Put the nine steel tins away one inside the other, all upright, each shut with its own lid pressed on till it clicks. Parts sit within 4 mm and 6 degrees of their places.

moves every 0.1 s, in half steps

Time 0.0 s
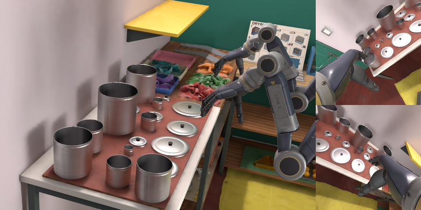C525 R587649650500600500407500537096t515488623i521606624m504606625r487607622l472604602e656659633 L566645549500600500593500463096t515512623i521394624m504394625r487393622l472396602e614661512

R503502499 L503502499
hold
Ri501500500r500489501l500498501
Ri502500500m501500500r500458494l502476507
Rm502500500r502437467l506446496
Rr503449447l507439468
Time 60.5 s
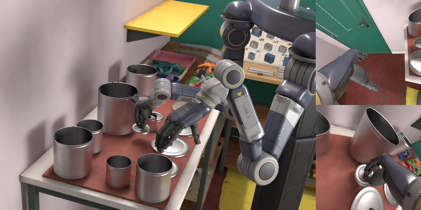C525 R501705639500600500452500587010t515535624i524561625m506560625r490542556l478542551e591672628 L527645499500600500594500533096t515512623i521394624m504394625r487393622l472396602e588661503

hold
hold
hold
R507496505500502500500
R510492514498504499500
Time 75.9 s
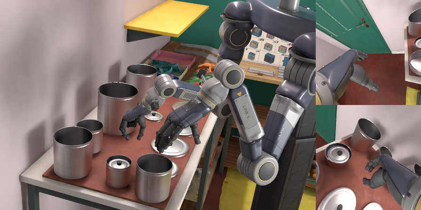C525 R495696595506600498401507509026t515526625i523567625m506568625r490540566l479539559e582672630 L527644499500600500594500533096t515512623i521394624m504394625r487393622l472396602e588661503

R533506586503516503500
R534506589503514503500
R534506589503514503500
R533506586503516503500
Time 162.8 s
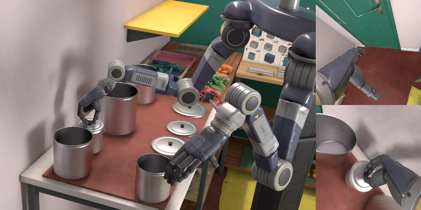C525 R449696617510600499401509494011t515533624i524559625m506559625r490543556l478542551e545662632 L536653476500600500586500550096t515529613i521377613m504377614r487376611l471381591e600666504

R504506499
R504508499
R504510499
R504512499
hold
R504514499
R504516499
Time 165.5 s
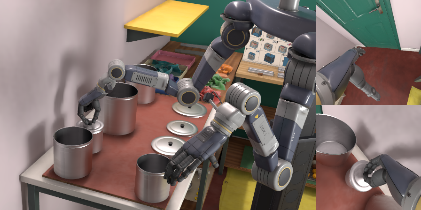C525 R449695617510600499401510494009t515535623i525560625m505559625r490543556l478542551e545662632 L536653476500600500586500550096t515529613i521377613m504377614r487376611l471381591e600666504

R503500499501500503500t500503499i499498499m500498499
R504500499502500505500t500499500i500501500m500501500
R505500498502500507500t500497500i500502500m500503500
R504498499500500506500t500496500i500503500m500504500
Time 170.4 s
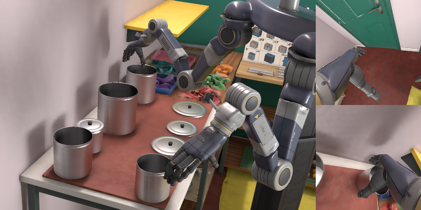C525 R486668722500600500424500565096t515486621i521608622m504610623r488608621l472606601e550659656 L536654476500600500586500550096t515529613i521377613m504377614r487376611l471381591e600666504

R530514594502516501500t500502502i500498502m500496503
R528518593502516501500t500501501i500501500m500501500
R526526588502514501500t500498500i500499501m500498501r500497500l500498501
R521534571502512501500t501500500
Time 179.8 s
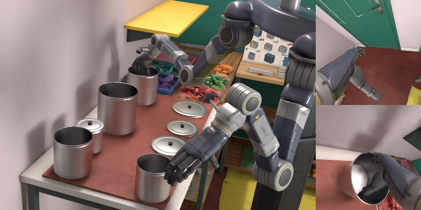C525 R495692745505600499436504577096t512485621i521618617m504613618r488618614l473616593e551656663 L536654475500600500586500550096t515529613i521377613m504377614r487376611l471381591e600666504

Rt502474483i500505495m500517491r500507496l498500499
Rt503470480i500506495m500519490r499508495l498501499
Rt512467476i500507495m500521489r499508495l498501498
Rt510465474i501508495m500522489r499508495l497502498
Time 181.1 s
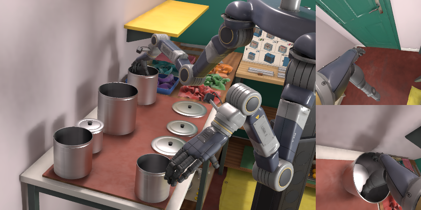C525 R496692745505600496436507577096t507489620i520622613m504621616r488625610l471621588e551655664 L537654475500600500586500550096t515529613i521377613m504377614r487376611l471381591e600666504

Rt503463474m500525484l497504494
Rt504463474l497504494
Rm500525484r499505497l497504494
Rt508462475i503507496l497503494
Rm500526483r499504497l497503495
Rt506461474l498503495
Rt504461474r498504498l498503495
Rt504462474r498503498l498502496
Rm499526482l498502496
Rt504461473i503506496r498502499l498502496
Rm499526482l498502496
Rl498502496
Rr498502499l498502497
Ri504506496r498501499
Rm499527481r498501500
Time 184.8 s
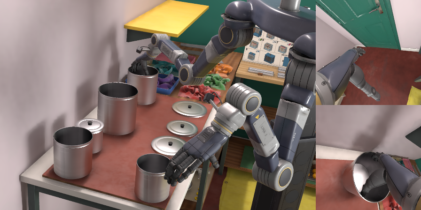C525 R496692745506600495436507576096t508490620i521623612m505622614r487625609l469625583e551655664 L536654476500600500586500550096t515529613i521377613m504377614r487376611l471381591e600666504

Rt504457465i505514488m495530475r500504496l498506489
Rt507455465i505515488m495531475r500506495l499503494
Rt506455464i504515488r500507495l500499501
Rt505454462i505516487m495530475r500507495l501498504
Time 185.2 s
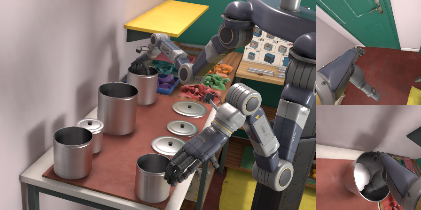C525 R496692744506600494436509576096t505492623i520625609m504624612r488628606l469627580e550655664 L536654475500600500586500551096t515529613i521377613m504377614r487376611l471381591e600666504

Rt504454461i505516487r500507495l501498503
Rt501453461i505516487l500499501
Rt504453461i505517487r499507495l501498502
Rt508452461i506517487l500499502
Rt511451460i507518486m496528476r500506495
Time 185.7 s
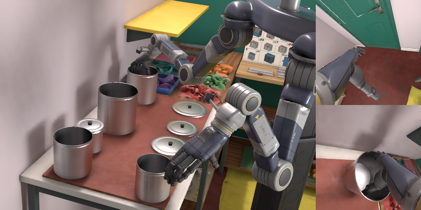C525 R495693744506600494436508576096t503494621i520627608m503626611r487630605l469625583e551655664 L536654475500600500586500551096t515529613i521377613m504377614r487376611l471381591e600666504

Rt513451460r500506495
Rt514451459i507518485l500499501
Rt516450458i508518484m497528476
Rt517450457r500507496
Rt519450457i508519484m497528476l500498503
Rt521450457i508519483
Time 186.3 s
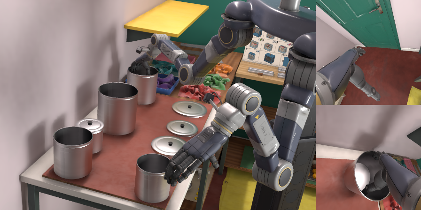C525 R496693744506600494436509576096t504495621i520627608m504627611r488630605l469625583e551655664 L536654475500600500586500550096t515529613i521377613m504377614r487376611l471381591e600666504

Rt523450457i508519483m497528476r499507495
Rt524449456i508520482l500499501
Rt524449456i508520482
Ri508520481r498507494l499500500
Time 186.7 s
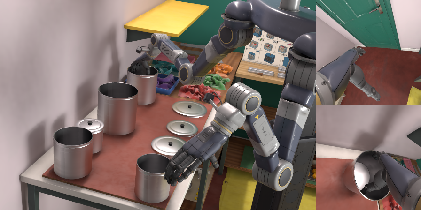C525 R496693745507600494435509576096t507495622i521628609m504627611r489630605l470624585e551654665 L536654476500600500586500550096t515529613i521377613m504377614r487376611l471381591e600666504

Rt521449456l500500501
Rm496528476r497508494
Rt520449456i508520480l499501499
hold
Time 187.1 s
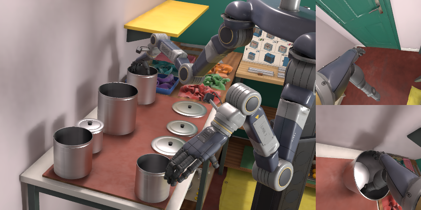C525 R496693745508600494435509576096t509496622i521629608m504628611r489630605l470624584e550654665 L536654476500600500586500550096t515529613i521377613m504377614r487376611l471381591e600666504

Rt520449456r496508494
Ri508520479l499501499
Rm496526476
Rl499501498
Rm496526477r495508494
Rt520448456i508520479
Rl498502497
hold
Rm495526477
Ri508520479r494508494
hold
Ri508521479r494508493
Rt519448456i508521479
Rm495525477r493508493l498503496
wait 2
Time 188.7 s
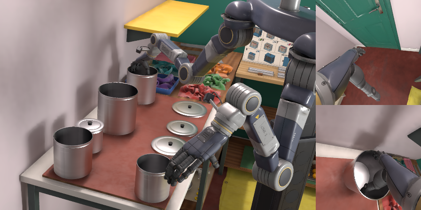C525 R496693745508599494435510576096t510496623i521630607m504628610r488631604l470625584e550654665 L536654476500600500586500550096t515529613i521377613m504377614r487376611l471381591e600666504

Rm495525478r494508494
hold
hold
Rl498502496
Rr494508495
Rt518447456
Ri508520480l498503495
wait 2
R501512496i509520481l498503494
R501508496
R499502497t518447456i509519481l497504494e505500504
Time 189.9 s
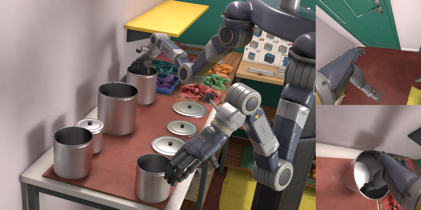C525 R496693744508599493435511576096t511497623i521631607m504629610r487631605l470625584e550654665 L536654476500600500586500550096t515529613i521377613m504377614r487376611l471381591e600666504

R499498497r495508494l497504493
R501494498l497504493
R501488498t517446456m496523479l497504492
R503486499i509517482l497505492
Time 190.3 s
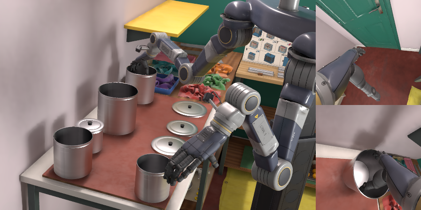C525 R496692744508599492436511576096t515499624i521632606m504630609r487632604l469625584e551654665 L536654476500600500586500550096t515529613i521377613m504377614r487376611l471381591e600666504

R503484499t515445455i509516483r495507494l497505491
R503486499l497504493
R503486499t510446455i507515484l500499501
R503490499i506515485m494523479l502498504
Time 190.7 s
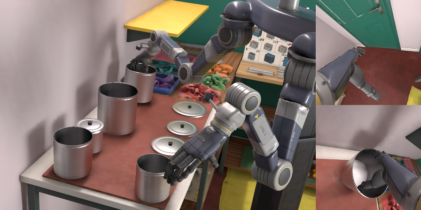C525 R495689744507599492436510576096t522498624i523632605m505629609r488630605l468627581e551654666 L536653476500600500586500551096t515529613i521377613m504377614r487376611l471381591e600666504

R503492499r494509492
Ri505514486m494524479l501499501
Rt508446455l501499502
Rm493524479r494510492
Ri504514487
Ri504513487l501499502
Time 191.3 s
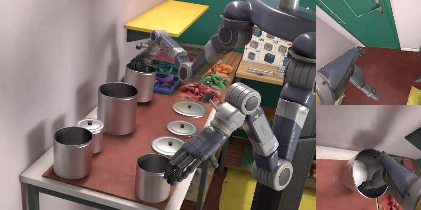C525 R495689744507599492436510576096t521498624i522632605m504629609r487630605l469626582e551654666 L536653476500600500586500550096t515529613i521377613m504377614r487376611l471381591e600666504

Ri504513488
Rr495511492
Rt510446455i504512488m493525478
Ri504512489r496511491
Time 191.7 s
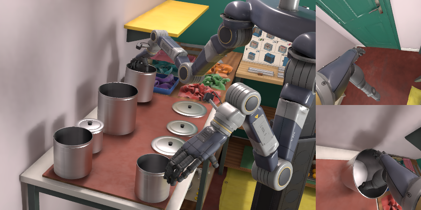C525 R495689744507599492436510576096t519498624i522632605m504629609r487630605l470624585e551654666 L536654476500600500586500550096t515529613i521377613m504377614r487376611l471381591e600666504

hold
Ri503511490
Rl500501499
hold
Ri503510491m494525478r497511491l500501498
Rr497512490l499502498
Rt510446455i502510492
Ri502509492
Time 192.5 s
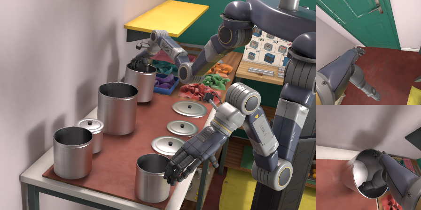C525 R495689744507599492436510576096t519498624i522632605m504630609r486630605l470624584e551654666 L536654476500600500586500550096t515529613i521377613m504377614r487376611l471381591e600666504

Rr498512490l499502498
Ri502508492
Ri502508493l500501499
Rt511446455
Ri502508494
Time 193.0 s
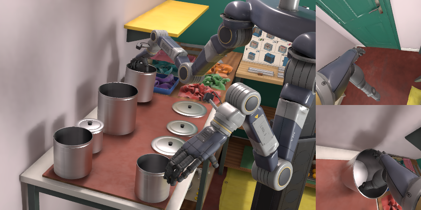C525 R495689744507599492436510576096t518498624i522632605m504630609r487630605l469626582e551654666 L536654476500600500586500550096t515529613i521377613m504377614r487376611l471381591e600666504

Rm495525478r499512490
Ri501507494
Ri501506494r499513489l500499500
R505490498500498500500t511446455i501506495l500499501
R505482498500496500500
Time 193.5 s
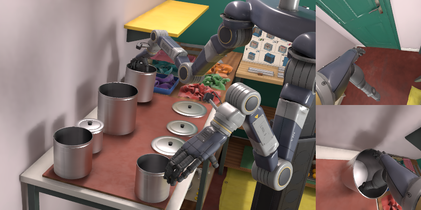C525 R496688744507599492435511576096t518498624i522631605m504630609r487630605l469625582e551654666 L536654476500600500586500550096t515529613i521377613m504377614r487376611l471381591e600666504

R503472497502494501500r499513489l501499502
R504464495502492501500i500505496l500499501
R503452492502490501500m495524478r500513489l500500501
R502442488501488498500
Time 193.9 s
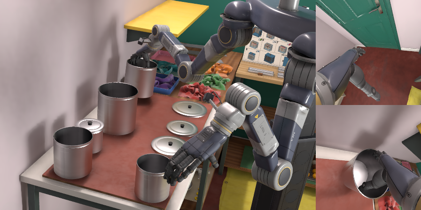C525 R496681744508600493431510572096t518498624i522632606m504630609r487630605l469624584e550653667 L536654476500600500586500550096t515529613i521377613m504377614r487376611l471381591e600666504

R500432483501486498500t511446455i500504496
R499426478503484499500i500504497
R497424471503482499500r500513488
R496426464501484498500i499504498
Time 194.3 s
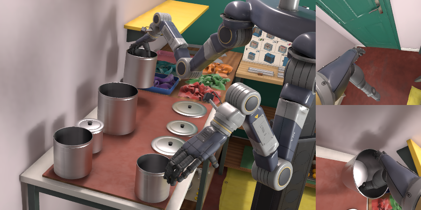C525 R495666739510599496423510563096t518498624i522631606m504629609r487630605l469625584e548649670 L536654476500600500586500550096t515529613i521377613m504377614r487376611l471381591e600666504

R493430459500486500500t511446456i499503498r500514488
R492434452500486500500
R487440447501488498500i499502498
R485444441503488499500
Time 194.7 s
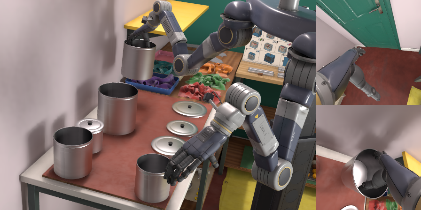C525 R493653731511599497418511556096t519498624i521632606m504629609r488630605l469625584e544646670 L536654476500600500586500550096t515529613i521377613m504377614r487376611l471381591e600666504

R484450437502488501500
R486458433500488500500i499501498
R485472429501488498500m494525478
R483486424501488498500i500501499
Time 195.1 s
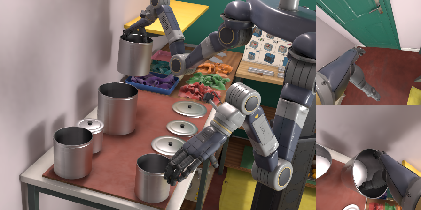C525 R488643715512599500412511547096t519498624i520631605m504629609r488630605l469625584e540646667 L536654476500600500586500550096t515529613i521377613m504377614r487376611l471381591e600666504

R483496422500488500500i500501500
R484498420500488500500r498515488
R484500420501490498500i501500500
R483500422501490498500t509446456r498515487
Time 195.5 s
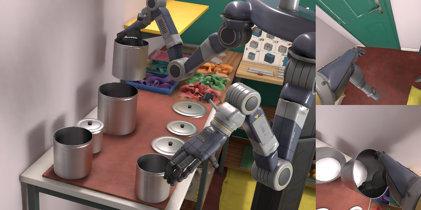C525 R484643698513599502409511540096t519497624i520631606m504629610r488630605l469625584e539649660 L536654476500600500586500550096t515529613i521377613m504377614r487376611l471381591e600666504

R483500422500490500500i501499501
R484500420500490500500
R484502420500490500500i500499501
R485502422500492500500r497516486
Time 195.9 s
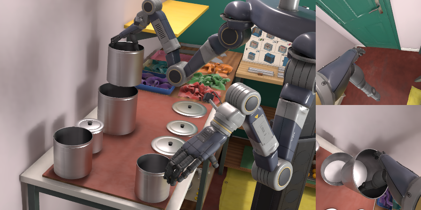C525 R480643681513599503406512533096t519497624i521630607m504629610r488630605l469625584e537652654 L536654476500600500586500550096t515529613i521377613m504377614r487376611l471381591e600666504

R487502429500494500500e494504481
R490504439500494500500
R492504450500494500500
R495502462r497516485
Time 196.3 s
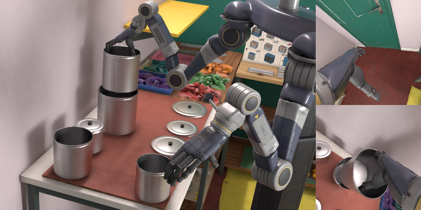C525 R476644668514599504405512528096t519497624i521630607m504629610r488630605l469625584e537653649 L536654476500600500586500550096t515529613i521377613m504377614r487376611l471381591e600666504

R497500473500498500500
R500498483r496516485
R501498490
Rm494526477r496517485
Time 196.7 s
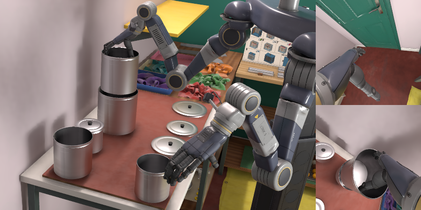C525 R475645664514599504405512528096t519497624i521630607m504629610r488630605l469625584e536653648 L536654476500600500586500550096t515529613i521377613m504377614r487376611l471381591e600666504

hold
hold
R503500499502500501500r496517484
R503502499
R503508497502498501500t509446456
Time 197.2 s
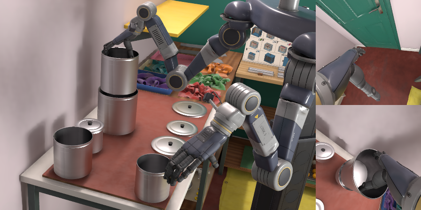C525 R475645664514599504405512528096t518497624i521630607m503629610r487630605l469625584e536654648 L536654476500600500586500550096t515529613i521377613m504377614r487376611l471381591e600666504

R505516498
R504526499501500503500r497518484
R504536499
R503544499
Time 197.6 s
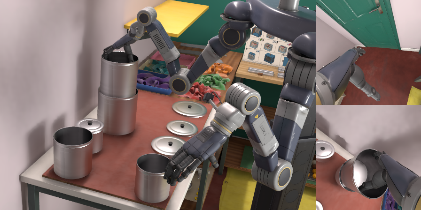C525 R475651664513599505404511527096t518497624i521630607m503629610r488630605l469625584e541657646 L536654476500600500586500550096t515529613i521377613m504377614r487376611l471381591e600666504

R503550499r497518483
R503554499m495526478
R503554499
R503552499
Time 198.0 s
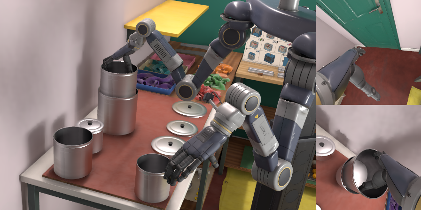C525 R475663664513599505404511527096t518497624i521630607m503630610r488630605l469625584e548662643 L536654476500600500586500550096t515529613i521377613m504377614r487376611l471381591e600666504

R505552498m496525477
R505554498
R503552497
R503546497m496524478
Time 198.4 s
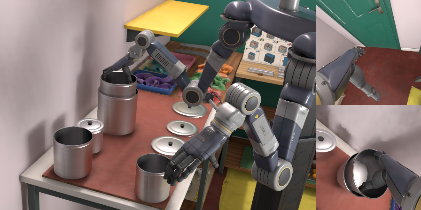C525 R475675664513599505404512527096t518497624i521630607m504630610r488630605l469625584e555666640 L536654476500600500586500550096t515529613i521377613m504377614r487376611l471381591e600666504

R503540497r496519483
R503532499
R503524499m496524478r496519482
R503516499502500501500
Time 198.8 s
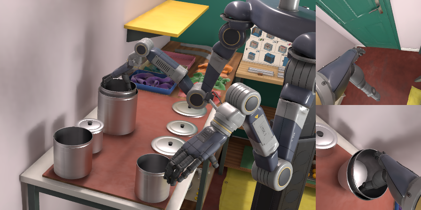C525 R475682664513599505404511527096t518497624i521630607m504629610r488631605l469625584e559668638 L536654476500600500586500550096t515529613i521377613m504377614r487376611l471381591e600666504

R505512498
Rt509446456
R503500499
Rm496523479
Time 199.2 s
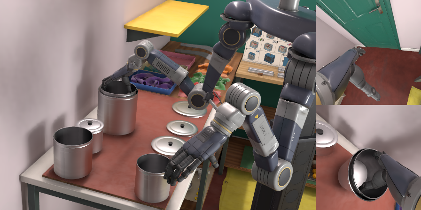C525 R475684664513599505404511527096t518497624i521630607m504629610r488631605l469625584e560668638 L536654476500600500586500550096t515529613i521377613m504377614r487376611l471381591e600666504

Rr495519481
Rm497523479
R504500499t509446456
R505504498r495519481
R505508498
R503512497
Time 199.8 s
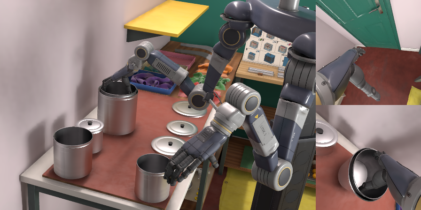C525 R476686664513599505404511527096t518497623i521630607m504628610r488630605l469625584e560668637 L536654476500600500586500550096t515529613i521377613m504377614r487376611l471381591e600666504

R503514497
R503514499r495520480
R503514499
R502512501
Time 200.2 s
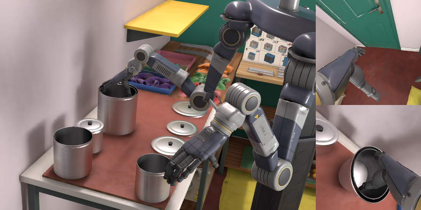C525 R476689664513599505404511527096t518497623i521630607m504628610r488630605l469625584e562669637 L536654476500600500586500550096t515529613i521377613m504377614r487376611l471381591e600666504

R503510499
R503508499m497525479r494520480
R503506499
R503504499t509446456
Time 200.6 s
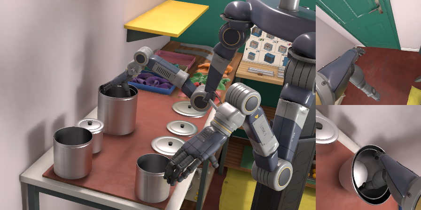C525 R475691664513599505404511527096t517497623i521630607m504628610r488630605l469625584e563669636 L536654476500600500586500550096t515529613i521377613m504377614r487376611l471381591e600666504

R503502499
R503504499r494520479
hold
Rr494521479
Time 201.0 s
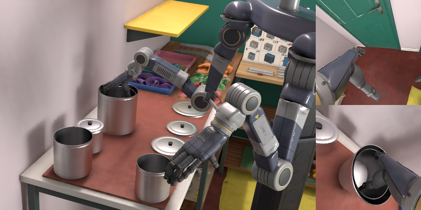C525 R475692664513599505404511527096t517497623i521630607m504628610r488630604l469625584e563669636 L536654476500600500586500550096t515529613i521377613m504377614r487376611l471381591e600666504

Rm498524478
hold
Rt509446456
R503502497
R503500497t504456475i500496504m499511494r497509495l501497503
R501500496501500503500t500469485i500498501m500504497r499500502
R497500497502500507500t499478492i500496503m500500499r499495505l501496505
R496500499502498507500t500492497i500492504m500499500r500495504l501497504
